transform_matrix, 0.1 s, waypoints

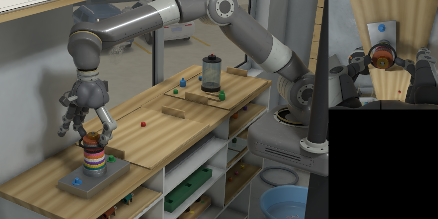R 454 538 137, -3 0 -100, 99 -11 -3, 61, tips 0 -43 167, 30 102 174, 0 41 167, -30 106 172. Base. Camera -487 1555 812, 52 -76 -39, -82 -57 1
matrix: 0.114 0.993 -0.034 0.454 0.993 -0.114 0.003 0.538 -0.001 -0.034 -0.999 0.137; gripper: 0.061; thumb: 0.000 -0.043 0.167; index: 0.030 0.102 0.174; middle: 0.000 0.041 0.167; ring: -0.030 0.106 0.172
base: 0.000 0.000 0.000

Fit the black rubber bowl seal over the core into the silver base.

matrix: 0.114 0.993 -0.034 0.453 0.993 -0.114 0.003 0.539 -0.001 -0.034 -0.999 0.122; gripper: 0.046; thumb: 0.000 -0.036 0.165; index: 0.030 0.108 0.170; middle: 0.000 0.031 0.165; ring: -0.030 0.108 0.170
base: 0.000 0.000 -0.001
